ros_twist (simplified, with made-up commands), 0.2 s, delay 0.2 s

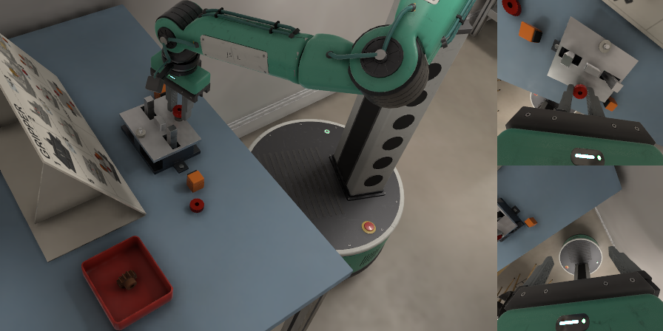R 495 -80 217, 0 0 -100, 0 -100 0, 110. L 548 205 75, 0 0 -100, 64 -77 0, 26. Base. Camera 692 951 889, -24 -57 -79, -96 24 12

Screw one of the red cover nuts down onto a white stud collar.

right_twist: {linear: {x: 0.000, y: 0.000, z: 0.000}, angular: {x: 0.00, y: 0.00, z: 0.00}}
right_gripper: {position: 0.110}
left_twist: {linear: {x: 0.004, y: 0.003, z: -0.001}, angular: {x: 0.02, y: -0.03, z: -0.25}}
left_gripper: {position: 0.036}
cmd_vel: {linear: {x: 0.000, y: 0.000}, angular: {z: 0.00}}
